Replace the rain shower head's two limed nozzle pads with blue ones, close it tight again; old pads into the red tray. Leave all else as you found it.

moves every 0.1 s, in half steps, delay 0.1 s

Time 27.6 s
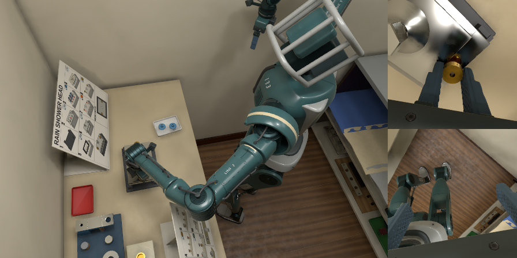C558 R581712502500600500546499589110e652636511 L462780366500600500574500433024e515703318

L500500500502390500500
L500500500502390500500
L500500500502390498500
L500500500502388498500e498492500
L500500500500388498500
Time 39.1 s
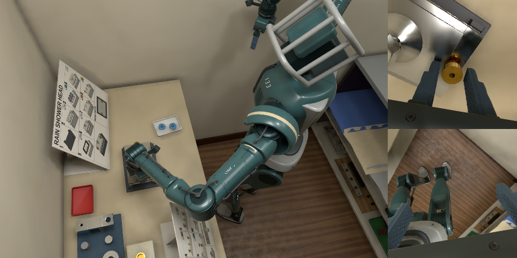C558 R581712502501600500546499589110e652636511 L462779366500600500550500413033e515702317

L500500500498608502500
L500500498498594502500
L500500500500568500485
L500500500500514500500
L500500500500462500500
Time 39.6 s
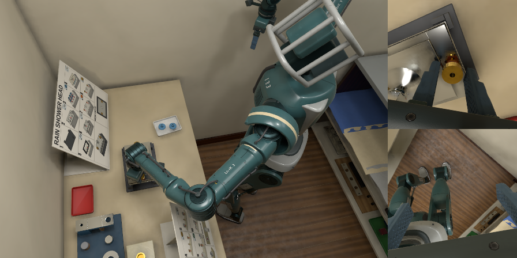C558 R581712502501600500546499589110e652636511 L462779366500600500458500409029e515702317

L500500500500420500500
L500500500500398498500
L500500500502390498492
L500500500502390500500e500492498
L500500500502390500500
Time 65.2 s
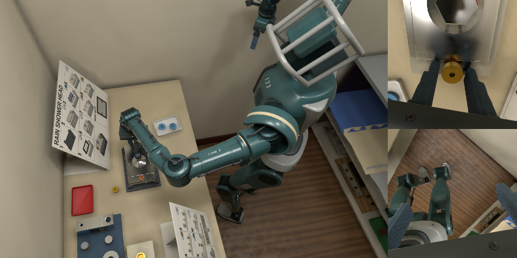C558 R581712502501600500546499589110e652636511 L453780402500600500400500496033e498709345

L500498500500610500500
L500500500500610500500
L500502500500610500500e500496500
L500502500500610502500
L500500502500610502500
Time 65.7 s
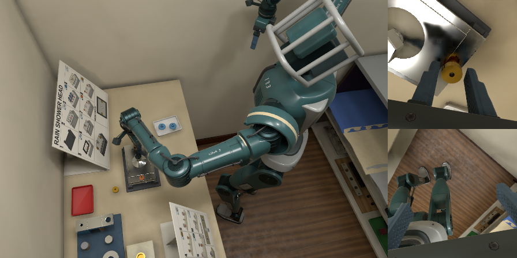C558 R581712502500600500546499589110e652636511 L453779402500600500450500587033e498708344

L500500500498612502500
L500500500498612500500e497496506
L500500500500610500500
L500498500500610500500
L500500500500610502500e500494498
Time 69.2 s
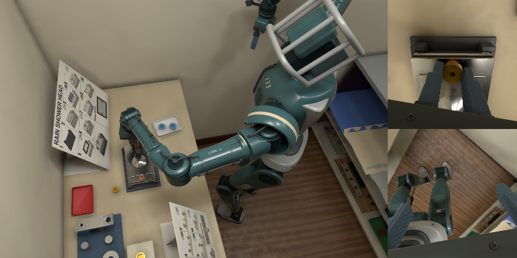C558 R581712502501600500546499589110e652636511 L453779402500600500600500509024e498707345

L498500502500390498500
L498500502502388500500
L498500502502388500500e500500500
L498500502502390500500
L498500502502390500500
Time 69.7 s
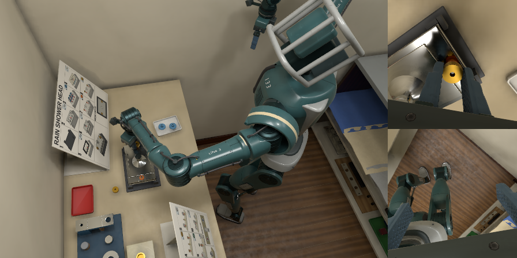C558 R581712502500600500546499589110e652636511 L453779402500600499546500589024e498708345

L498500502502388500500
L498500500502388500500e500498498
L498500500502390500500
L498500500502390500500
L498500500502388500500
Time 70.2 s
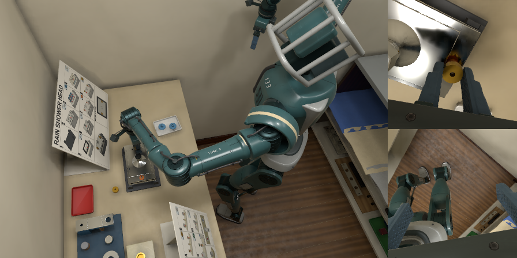C558 R581712502501600500546499589110e652636511 L453779402500600499458501591024e498708345

L498500500502388500500e500500498
L498500500502390500500
L498500500502392500500
L498500500502406500500
L498500500500428500500
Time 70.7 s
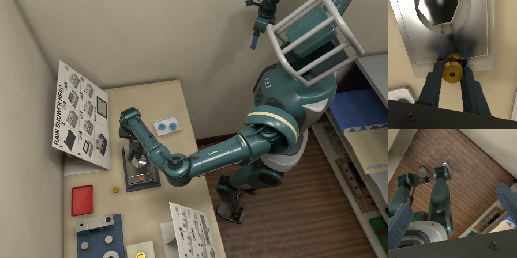C558 R581712502501600500546499589110e652636511 L453779403500600500400500505024e498709345

L498500500500460500500e500496500
L500500500500484500500
hold
hold
L500500500500528500515
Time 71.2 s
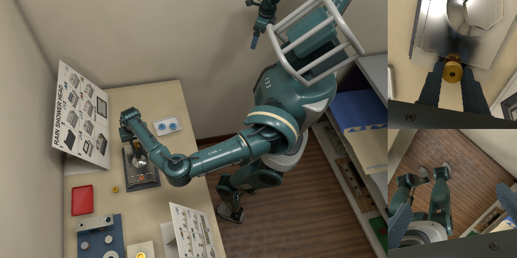C558 R581712502500600500546499589110e652636511 L453779403500600500405500470024e498709345

L500500500500558500509
L500500500500584500500
L500500500500600502500e500496498
L500500500500608502500
L500500500500610500500
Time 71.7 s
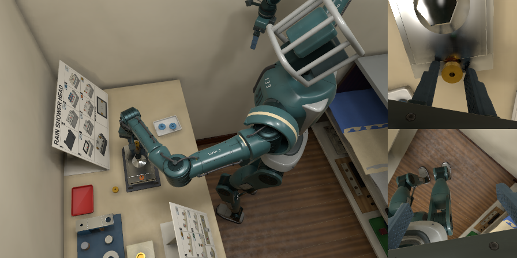C558 R581712502501600500546499589110e652636511 L453779402500600500403500525033e498709345

L500500500500610500500e498494502
L500500500500612500500
L500500500500612502500
L500500500500610502500
L500500500498610502500
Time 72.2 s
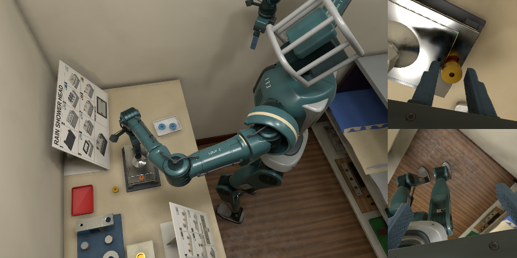C558 R581712502501600500546499589110e652636511 L453779402500600500469500595033e498708344

L500500500498610500500e497496506
L500500500500610500500
L500500500500610500500
L500500500500612502500e500494498
L500500500500612502500
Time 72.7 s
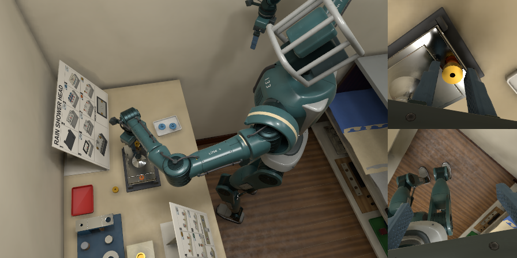C558 R581712502500600500546499589110e652636511 L453779402500600500555500584033e498708345

L500500500500610502500
L500500500498610500500
L500500500498610502500e497494504
L500500500500610502500
L500500500500610502500
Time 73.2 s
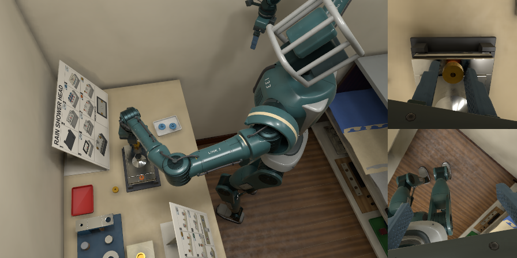C558 R581712502501600500546499589110e652636511 L453779403500600500599500488033e498707345

L500500500500610500500
L500500500498612500500
L500500500498612502500e497494504
L500500500500610502500
L500500500500610500500
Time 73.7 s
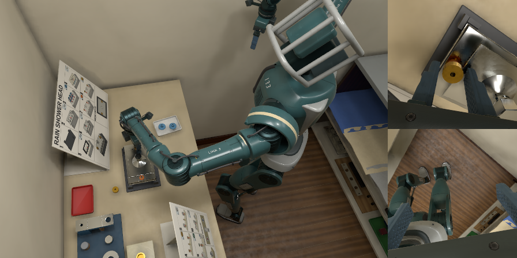C558 R581712502501600500546499589110e652636511 L453779402500600499543499410033e498707345

L500500500500610500500
L500500500500608500500e500496500
L500500500500592502500
L500500500500568502485
L500500500500514500500
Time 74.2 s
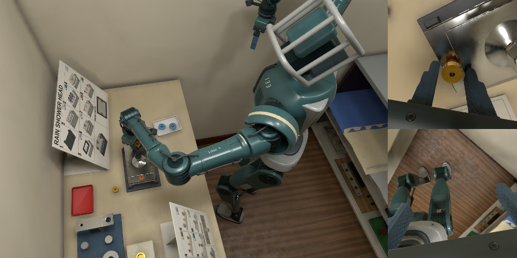C558 R581712502500600500546499589110e652636511 L453779402500600500452500412033e497706345

L500500500500462498500
L500500500500420500500
L500500500500400500500e500498500
L500500500502390500492
L500500500502390498500
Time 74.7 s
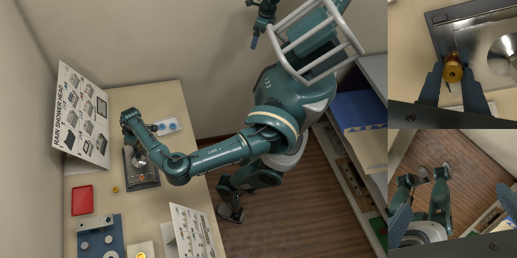C558 R581712502501600500546499589110e652636511 L453779402500600500477499403025e498707345

L500500500502390498500e500496498
L500500500502390498500
L500500500500388500500
L500500502500388500500
L500500502502390500500
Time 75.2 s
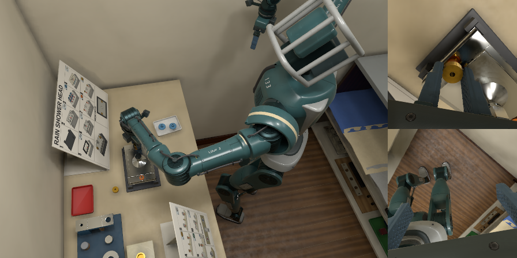C558 R581712502501600500546499589110e652636511 L453779402500600500576500435025e498706345

L500500502502390500500e500500500
L500500502502390498500
L500500502502390498500
L500500502502388498500
L498500502502388498500e500496498
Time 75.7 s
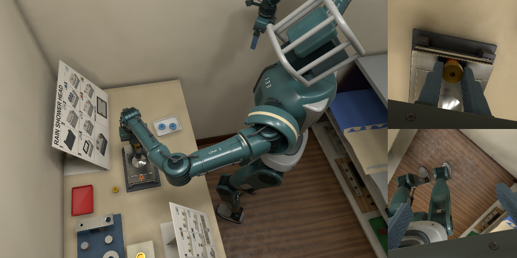C558 R581712502500600500546499589110e652636511 L453779402500600500596500529025e498707345

L498500502502390498500
L498500502502390498500
L498500502502390500500
L498500500502388500500
L498500500502388498500e500500500
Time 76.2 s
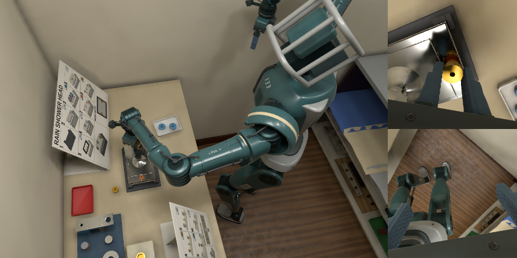C558 R581712502501600500546499589110e652636511 L453779402500600500527500596025e498708345

L498500500502388498500
L498500500502390500500
L498500500500390500500
L498500500502390500500e500500498
L498500500502388500500
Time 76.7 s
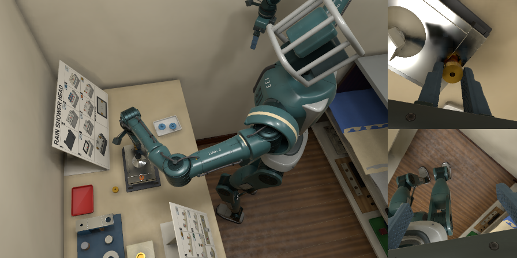C558 R581712502500600500546499589110e652636511 L453779402500600500441500581025e498709345

L500500500500388500500
L500500500500392500500e500500500
L500500500500408500500
L500498500500428498500
L500498500500458498500
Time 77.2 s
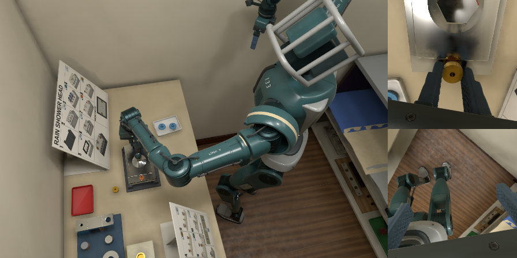C558 R581712502500600500546499589110e652636511 L453779403500600500401500489025e498709344

L500494500
hold
hold
hold
L500486500500502500500
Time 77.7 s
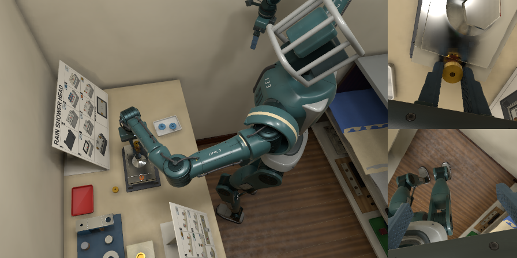C558 R581712502501600500546499589110e652636511 L453778402500600500404500470025e498709344

L501474504500506500500
L505476521500514502500
L512490542500522500500
L516504567500530500500e485500544
L521516586500534500500e482506562
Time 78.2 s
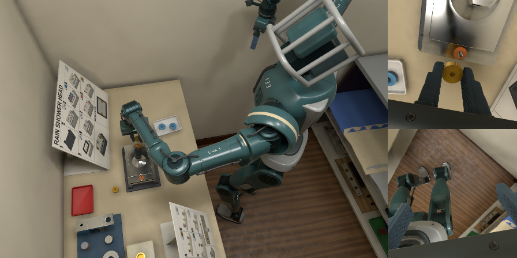C558 R581712502501600500546499589110e652636511 L454774407500600500402500480025e497708346

L525526599500536500500e482512578
L527532601500538500500
L525534601500538502500
L524536603500538502500
L526538603500538500500
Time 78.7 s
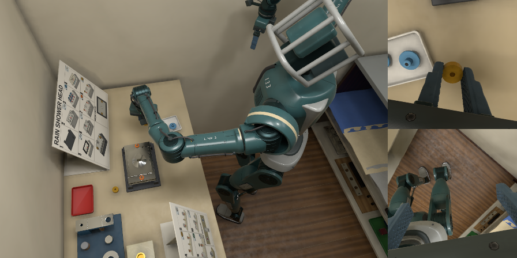C558 R581712502501600500546499589110e652636511 L460781431500600500401500513025e493711366

L525540599500536500500
L521540586502534500500e515518585
L519538570502530500500
L513532547502522502500
L506526525500516502500
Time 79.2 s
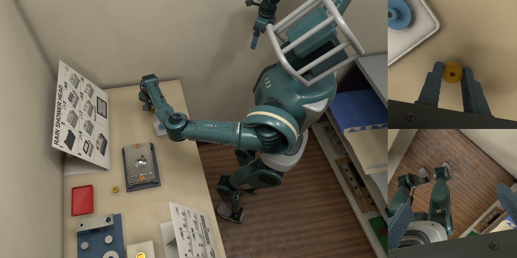C558 R581712502501600500546499589110e652636511 L467792457500600500411500545025e496717390

L500514510
hold
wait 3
L500500500
L500504500
L500508500
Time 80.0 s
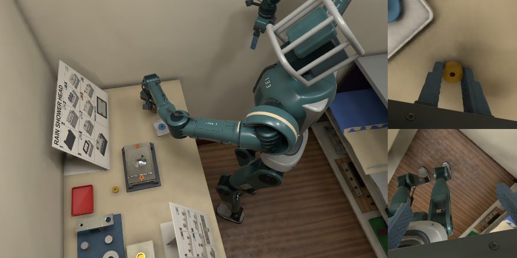C558 R581712502501600500546499589110e652636511 L467795459500600500413500549025e498719394

L500510500
L500510500
L500500500
hold
hold
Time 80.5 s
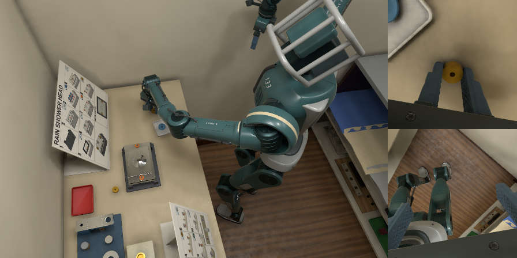C558 R581712502500600500546499589110e652636511 L467796459500600500413500549025e498720394

hold
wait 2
L500500500500500500515
L500500500500500500513
hold
hold
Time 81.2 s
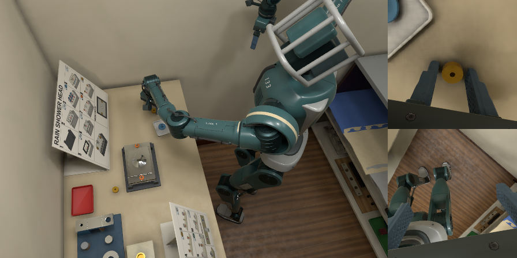C558 R581712502501600500546499589110e652636511 L467796459500600500413500549038e498720394

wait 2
L500486500500500500510
L501470496500502500500
L499456482500510500500
L496454463500518500500
L490454434500524500500
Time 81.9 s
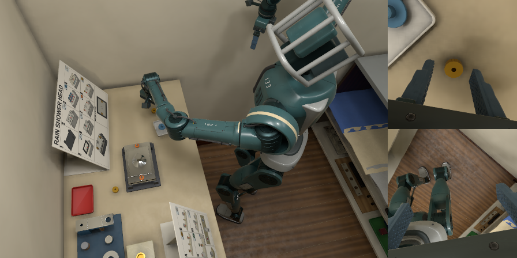C558 R581712502501600500546499589110e652636511 L467789456499600500415500553048e497717391

L488454409500530500500
L487456393500532498500e486466395
L485458388500534498500
L486462384500534500500
L486464384498532500500
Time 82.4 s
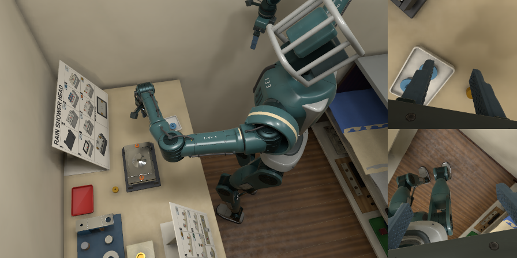C558 R581712502500600500546499589110e652636511 L463778431500600501433499575048e493710366

L486464384498532500500
L486462384498532500500
L484464384500534500500
L485468388500532498500e535476420
L487474401498530498500
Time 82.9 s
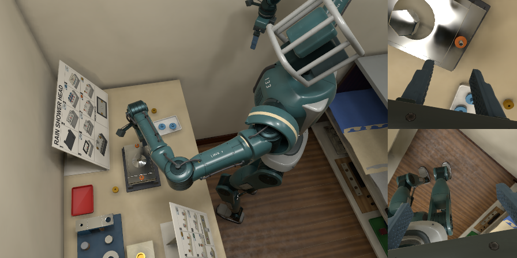C558 R581712502501600500546499589110e652636511 L460768401499600501458499591048e499704340

L491482418498526500500
L493494442498520500500
L496502463500514500500
L497504481
hold
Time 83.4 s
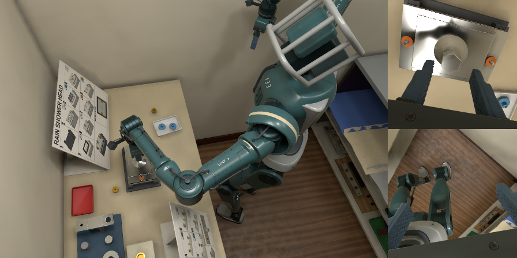C558 R581712502501600500546499589110e652636511 L458765384500600501476499597048e506702328

hold
hold
L498516502498500500495
L498532502
L498538502
L500532502
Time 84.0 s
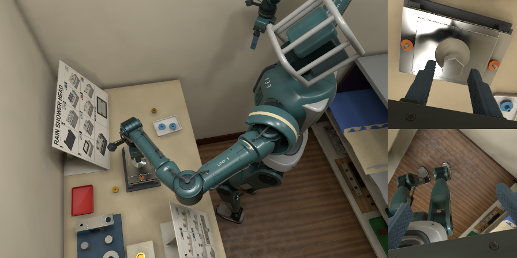C558 R581712502501600500546499589110e652636511 L457769384500600500476500597043e506703328

L500520500
L500506500
hold
L500500500500500500460
L500500500500500500460
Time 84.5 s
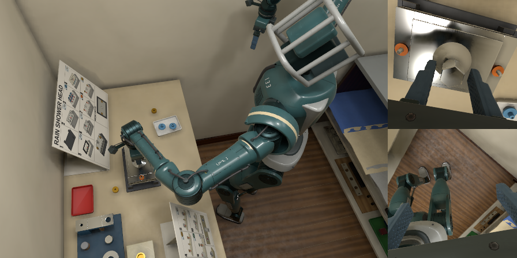C558 R581712502501600500546499589110e652636511 L457773384500600500476500597043e506704329

L500500500500500500463
hold
hold
hold
L500490500
L500480500
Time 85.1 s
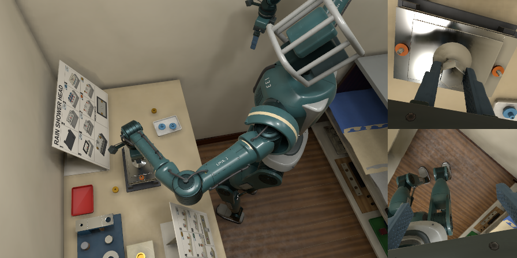C558 R581712502501600500546499589110e652636511 L457773384500600500476500597030e506704329

L500470500
L500468502
L499466504
L499466508
L496472524
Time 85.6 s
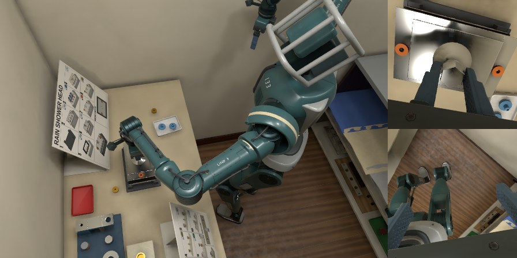C558 R581712502501600500546499589110e652636511 L457766384500600500476500597030e506702328

L493480541
L488490561e473494544
L485498572
L483504582
L482508586
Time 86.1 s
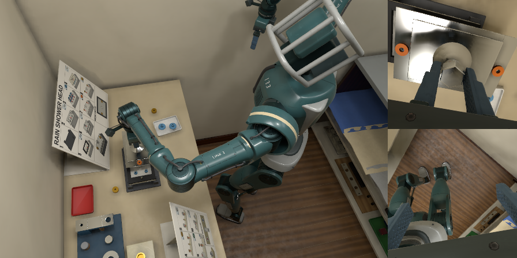C558 R581712502501600500546499589110e652636511 L454763398501600500476501597030e500701337

L482508590
L482506590
L482508590
L482510588
L486522579e493510582
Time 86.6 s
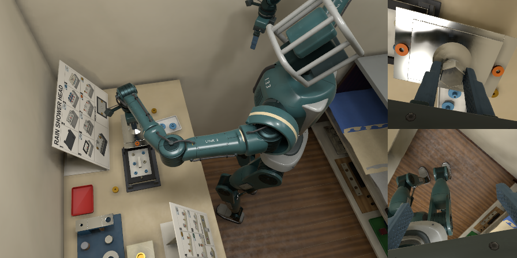C558 R581712502501600501546499589110e652636511 L450765419501600499476501597030e493704359

L487536567e498512575
L491554545e503520555
L494562527
L496560510
L500550502
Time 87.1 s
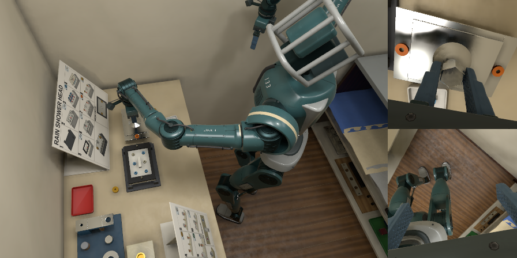C558 R581712502501600500546499589110e652636511 L447778435500600499476501597030e493709377

L500536500
L500524500
L500516500
L500512500
hold
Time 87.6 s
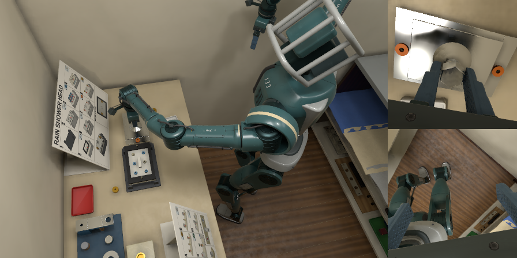C558 R581712502501600500546499589110e652636511 L447787435500600500476500597030e494714380

L500500500
hold
hold
L500498500
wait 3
L500500500500500500515
L500500500500500500514
hold
hold
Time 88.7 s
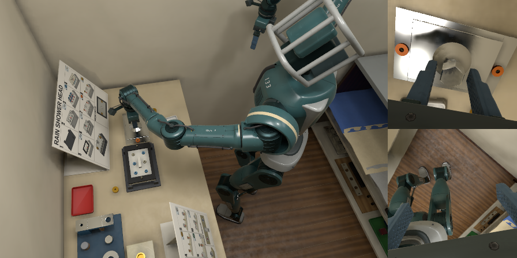C558 R581712502501600500546499589110e652636511 L446787435500600500476500597044e494714380

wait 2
L500486500500500500520
L501470496
L503458478
L511458457
L515466428
